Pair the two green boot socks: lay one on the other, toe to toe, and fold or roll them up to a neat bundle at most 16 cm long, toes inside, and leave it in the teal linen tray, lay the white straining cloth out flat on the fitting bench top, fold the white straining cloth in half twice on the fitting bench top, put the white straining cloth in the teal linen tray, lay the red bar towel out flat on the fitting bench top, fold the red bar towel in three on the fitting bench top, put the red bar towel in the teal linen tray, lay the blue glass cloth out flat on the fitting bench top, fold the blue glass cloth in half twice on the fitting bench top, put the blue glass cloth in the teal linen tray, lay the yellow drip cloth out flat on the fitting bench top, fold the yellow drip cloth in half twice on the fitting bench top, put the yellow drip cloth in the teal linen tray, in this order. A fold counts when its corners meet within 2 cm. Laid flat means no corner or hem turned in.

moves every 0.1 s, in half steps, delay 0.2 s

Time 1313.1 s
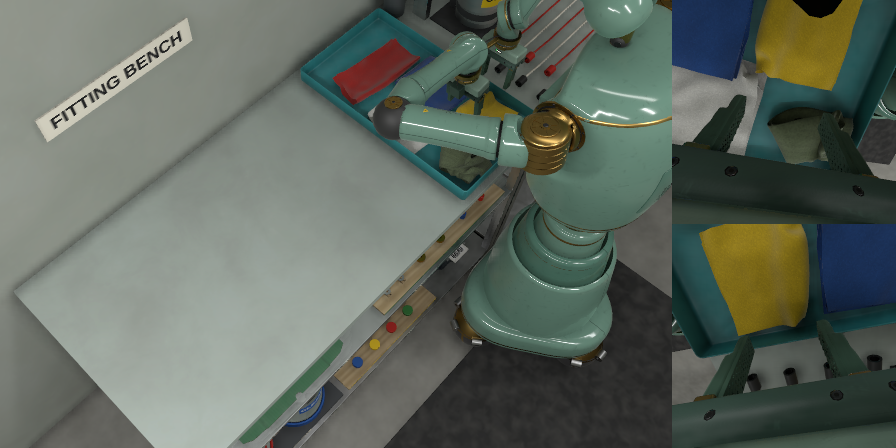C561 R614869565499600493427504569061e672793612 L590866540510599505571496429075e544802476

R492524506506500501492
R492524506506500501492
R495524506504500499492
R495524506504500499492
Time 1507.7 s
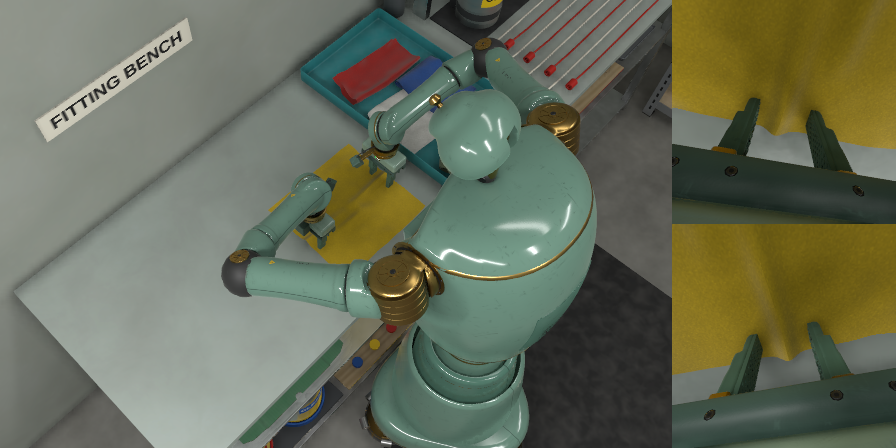C561 R537894502500600501428500569047e602813530 L492894457498600500570502429048e467813390

R504506499
hold
R503508498
L502506496
hold
hold
R503506498
L503508498
hold
R503508498
hold
L502506496
hold
hold
hold
R503506498 L503508498
hold
hold
R503508498
L502506496
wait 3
R503506498 L503508498
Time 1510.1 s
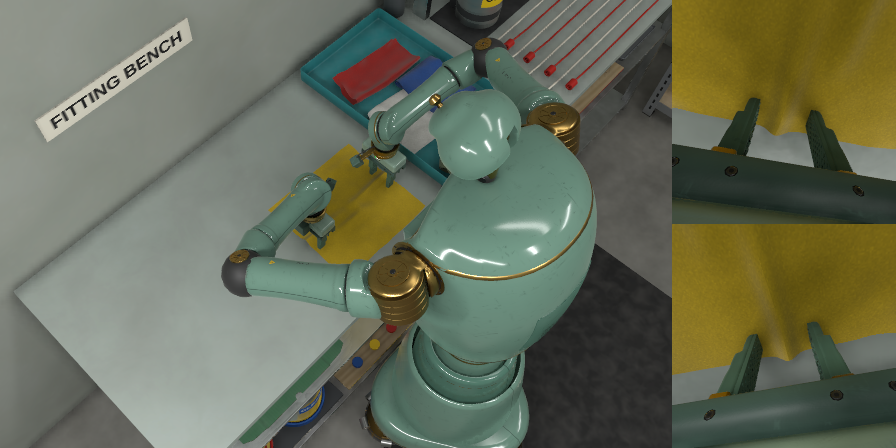C561 R537894502500600501428500569047e602813530 L492894457498600500570502429048e467813390

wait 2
R503508498502500499497 L502506496498500501497
hold
R505508496500500500497 L505508496500500500497
hold
R504506499500500500497 L505506496500500500497
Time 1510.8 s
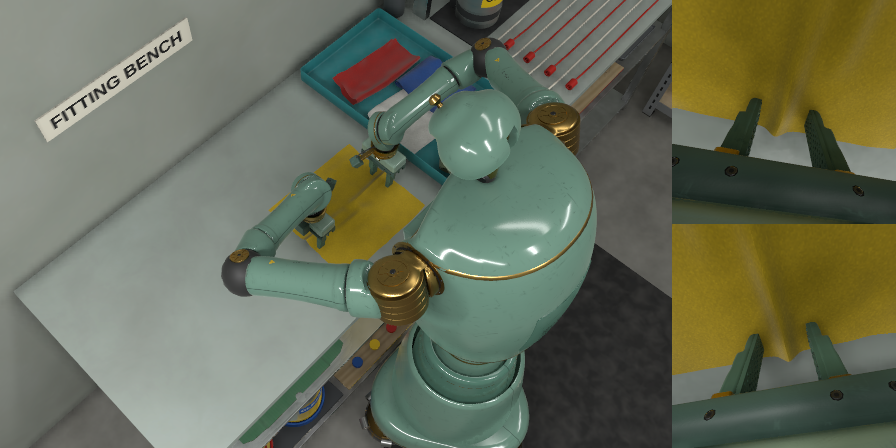C561 R537894502501600501428500569042e602813530 L492894457497600500570502429042e467813390

hold
R503508498 L502508496
hold
R505508496502498499497 L502506496498500501497
hold
